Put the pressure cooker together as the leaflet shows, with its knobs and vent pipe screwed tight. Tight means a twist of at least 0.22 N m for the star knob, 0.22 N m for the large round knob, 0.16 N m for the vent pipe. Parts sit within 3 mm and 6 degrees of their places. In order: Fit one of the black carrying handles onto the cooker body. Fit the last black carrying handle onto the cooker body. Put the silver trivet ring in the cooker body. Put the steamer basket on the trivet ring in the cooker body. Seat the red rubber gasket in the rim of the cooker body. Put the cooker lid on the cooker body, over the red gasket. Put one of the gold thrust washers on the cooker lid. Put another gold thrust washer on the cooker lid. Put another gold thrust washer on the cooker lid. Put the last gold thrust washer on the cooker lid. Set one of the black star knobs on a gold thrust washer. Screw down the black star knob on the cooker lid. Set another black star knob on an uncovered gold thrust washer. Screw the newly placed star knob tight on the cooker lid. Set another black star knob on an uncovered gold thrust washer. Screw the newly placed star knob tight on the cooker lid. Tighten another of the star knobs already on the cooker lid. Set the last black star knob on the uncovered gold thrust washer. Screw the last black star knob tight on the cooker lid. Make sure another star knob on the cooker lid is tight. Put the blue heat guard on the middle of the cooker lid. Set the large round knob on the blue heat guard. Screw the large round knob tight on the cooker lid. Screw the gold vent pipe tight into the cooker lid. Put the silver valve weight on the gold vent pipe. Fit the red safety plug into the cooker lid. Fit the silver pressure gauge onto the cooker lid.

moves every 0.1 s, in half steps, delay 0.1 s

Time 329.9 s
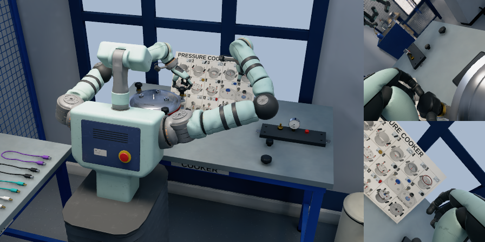C531 R563693657500600500532500595028t513511590i513567591m505536562e572677568 L500720685500600501407499536019t514483591i514440592m505463553e410696682

L499498496500610500500t499500500i500501500
L498500494499586498500t499501500i500499500
L498498494499542498500t499502500i500499500
L497498497501486502500t499503500i500498500
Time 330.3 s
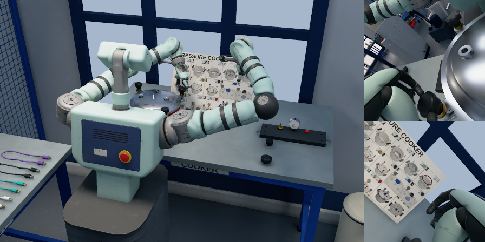C531 R563694657500600500532500595028t513511590i513567591m505536562e572677568 L501720685501600500450501587020t515484591i514439592m505463553e428695674

L498498499501432502500t499503500i500497500e442536536
L496498499500402500500
L494496500499392498500t499502500
L495496497499390498500t500500499i500499500m500501503
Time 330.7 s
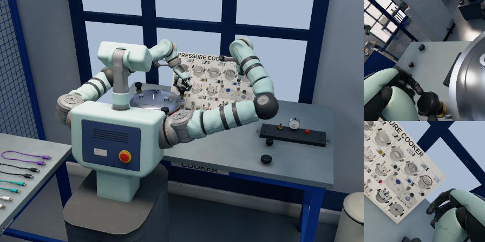C531 R563694658500600500532500595028t513511590i513567591m505536562e572677568 L501720685499600501413499549025t514487591i514436592m505463553e418700679

L497496497499392498500t500499500m500501506e449474512
L498496499499392498500m500501506
L498496499499392498500t500499500m500500505
L496496499499392498500m500500504
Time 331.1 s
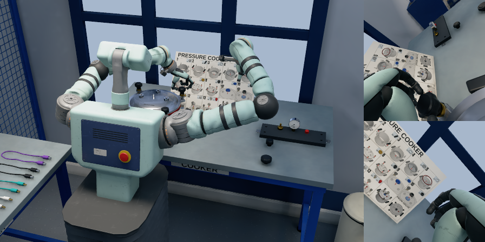C531 R563693657500600500532500595028t513511590i513567591m505536562e572677568 L500720685499600500405499469024t513487591i514435592m505464559e406694682

L496496499502390499500
L495496497500390500500
L497494497500392500500i500500499
L497496497501392502500t500495500i500505500
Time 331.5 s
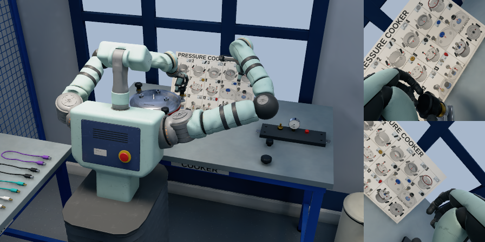C531 R563694657500600500532500595028t513511590i513567591m505536562e572677568 L500721685500600499459499409024t513486591i514435592m505464562e413677676

L495496497502390501500i500505500
L497494497502414501500t500499500i500505500
L499492496502460501500t501502500i501505500
L498496499500514500500t501499499i500503499
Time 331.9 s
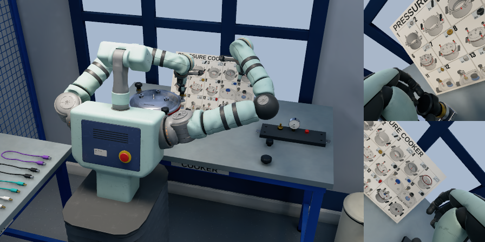C531 R563694657500600500532500595028t513511590i513567591m505536562e572677568 L500720685500600500525501403020t512485591i514439592m505464562e430665662

L496498499498568501500t501495498i501506497m500500498
L497498497498600501500m500500497
Re501502502 L498496499500608500500t500494499e421574573
L499496498500608500500i501506498m500500497
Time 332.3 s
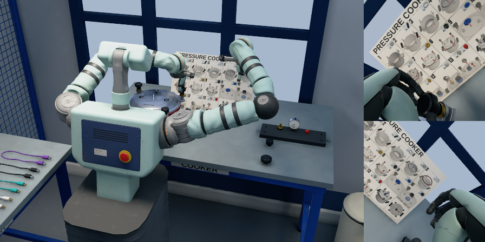C531 R563693658500600500532500595028t513511590i513567591m505536562e572677568 L500720685499600500472500404019t514484590i514440591m505464560e421669670

L499496498498610501500t499494498i501507497
L499496498498610499500t499494498m500500497
L499498498499610498500t499492498i501510497
L499498498499608498500m500500497
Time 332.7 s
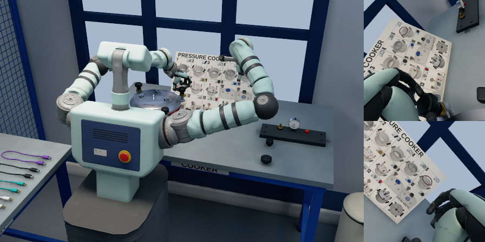C531 R563693657500600500532500595028t513511590i513567591m505536562e572677568 L500720685499600501411499455018t514483591i514440592m505464556e407687681

L499498498498610499500
L499498498498610501500
L499498498498610501500i502510496m500499499
L499498498498610499500t500496499i501505499
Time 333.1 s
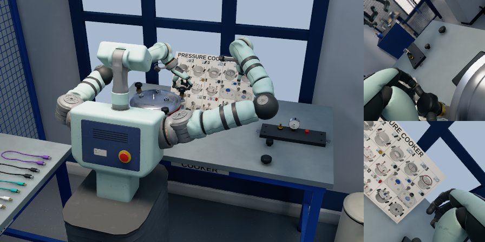C531 R563693657500600500532500595028t513511590i513567591m505536562e572677568 L500720685499600501407499536018t514483591i514440592m505464554e411699682

L499498496498610499500t499500500i500501500m500500501
L499498496498586499500t499501500i499499500m500501501
L499498496499542498500t499502500i500499500
Lt499503500i500498500
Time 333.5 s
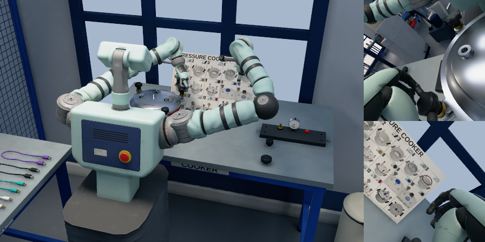C531 R563694657500600500532500595028t513511590i513567591m505536562e572677568 L501720685501600500450501587020t515484591i514439592m505464554e429696673

Lt499503500i500497500
Lt499503499
Lt500500499i500498499m500500503
Lm500500505
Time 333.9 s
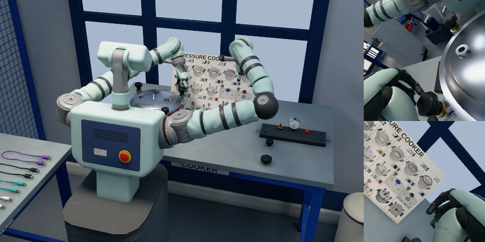C531 R563693657500600500532500595028t513511590i513567591m505536562e572677568 L501720685501600500452500588025t513488591i514436592m505464555e431696672

L496496495t500499500m500500505
Lm500499504
Lm500499503
hold
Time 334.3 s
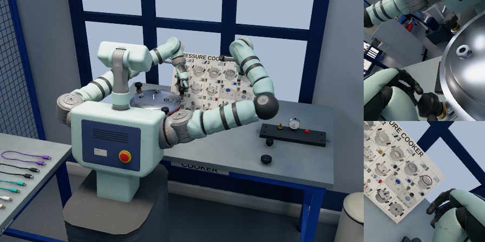C531 R563694657500600500532500595028t513511590i513567591m505536562e572677568 L501720684501600500452500588025t514487591i514435592m505463561e430696672

Lm500500501
L495496497501492502500
L496496499501454502500
L496498499500414500500
L494498500499394498500
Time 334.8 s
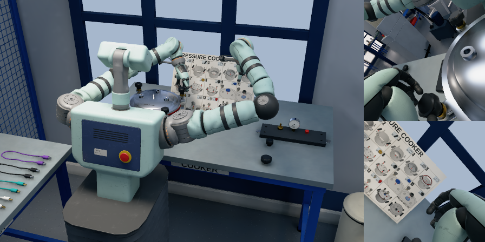C531 R563694657499600500532500595028t513511590i513567591m505536562e572677568 L501720684499600501439499579025t513487591i514435592m505463562e426697675

L494498500501390498500
L496496499501392498500
L498496499499392498500
L497496497499392498500e485450498
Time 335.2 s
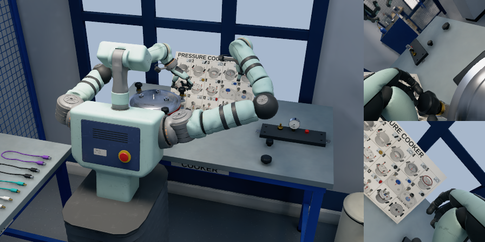C531 R562693658500600500532500595028t513511590i513567591m505536562e572677568 L500720685499600501400499510024t513487591i514435592m505463562e408697682

L497496497501392498500
L496496499501392498500
L496496499499392498500
L495496497500390500500
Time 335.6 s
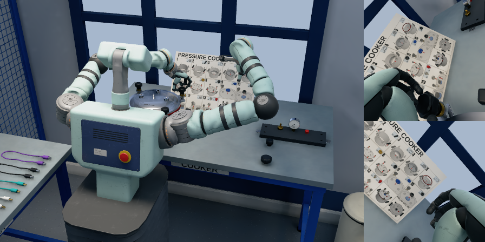C531 R563694657500600500532500595028t513511590i513567591m505536562e572677568 L500721685499600500419499441024t513487591i514435592m505463562e408683680

L495494497502390501500t500497500i500503500
L497494497502392501500t500495500i500505500
L497494497502398501500i500505500
L497494497502436501500t500502500i501505500
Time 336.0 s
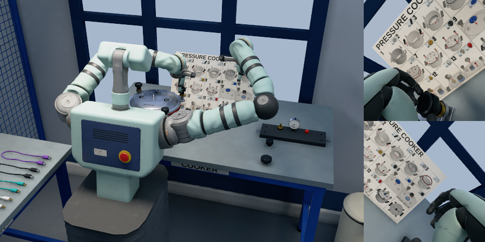C531 R563694657500600500532500595028t513511590i513567591m505536562e572677568 L500721685500600500489500401022t513485591i514437592m505463562e424667667

L497494497500486500500t500500499i500502499
L496496499498544501500t501496499i501504498m500500498
L496498499498588501500t501493499i501507497m500500497
L498498499500604500500
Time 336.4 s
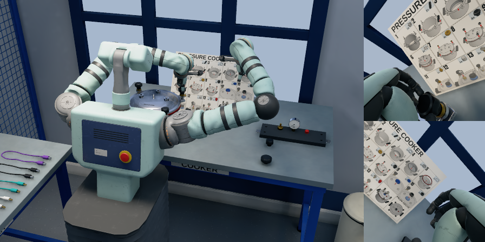C531 R563694658499600500532500595028t513511590i513567591m505536562e572677568 L500720685499600500512500401020t513484590i514440591m505463561e427665664

L499496498500608500500t500492498i501508497m500500497
L499498498500610500500i501509497
L499498498499610498500m500500497
L499498498499610498500
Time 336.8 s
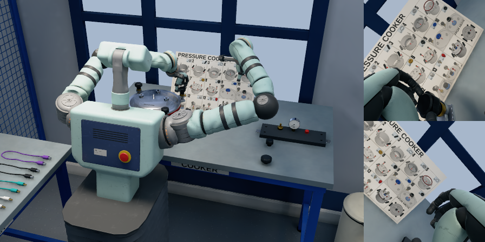C531 R563693658500600500532500595028t513511590i513567591m505536562e572677568 L500720685499600500436499423019t514483591i514440591m505463558e411679678

L499498498499610498500
L499498496498610499500m500500498
L499498496498610501500
L499498496500610500500
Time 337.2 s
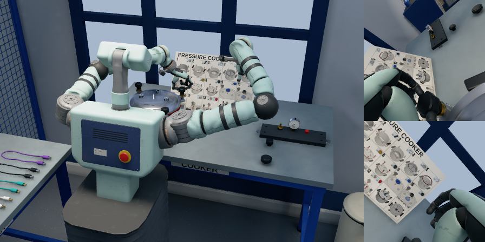C531 R563694657500600500532500595028t513511590i513567591m505536562e572677568 L500720685499600501400499495018t514483591i514440591m505463555e406695682

L499498496498608499500t499495498i501507498m500500499
L498498494498608499500t500498499i501502499m500499500
L498498494499602498500t500501500i500499500m500500501
L498498494500564500500t500502500i500499500
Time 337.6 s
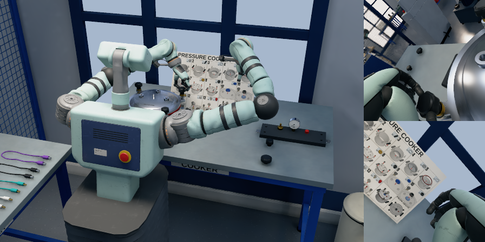C531 R563694657500600500532500595028t513511590i513567591m505536562e572677568 L500720685500600500429500570019t514482591i514440592m505463554e421699678

L498498494501514502500t499503500i499499500
L497496497501458502500t499503500i500498500
L496496499501414502500i500497500
L494498500500394500500t499502500
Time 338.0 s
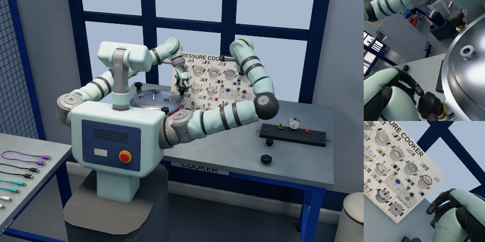C531 R563694657499600500532500595028t513511590i513567591m505536562e572677568 L501720684500600500439500579023t514486591i514438592m505463555e425697675

L496498499499390498500t500501500
L498496499499392498500t500499500m500500503
L497496497499392498500m500500505
L497496497501392498500m500500505e482442497
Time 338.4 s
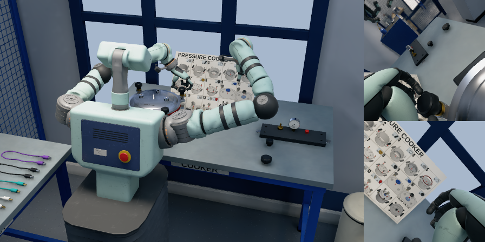C531 R562693657500600500532500595028t513511590i513567591m505536562e572677568 L500721685499600500401499510025t514487591i514435592m505463556e408696682

L496496499501392498500m500500504
L496496499499390498500
L495496497500390500500
L497496497500390500500m500500501
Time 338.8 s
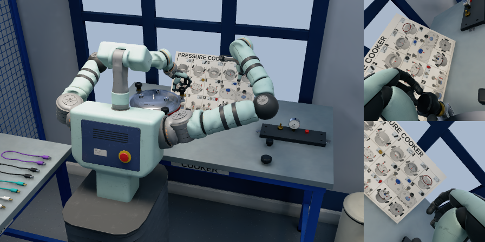C531 R563694657500600500532500595028t513511590i513567591m505536562e572677568 L500721685500600500425500434024t514486591i514435592m505463561e408681679

L498494499502392501500t500498500i500503500
L496494499502392501500t500495500i500505500
L495494497501398502500i500505500
L497494497501436502500t500501500i501505500
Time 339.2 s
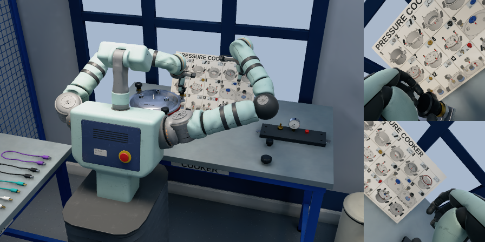C531 R563694657500600500532500595028t513511590i513567591m505536562e572677568 L500721685500600500499500400021t513485591i514438592m505463562e424666666

Lt500501499i500501499
Lt501497499i501504498m500500499
L495496497500500500500t501493498i501507497m500500497
Lt501492498
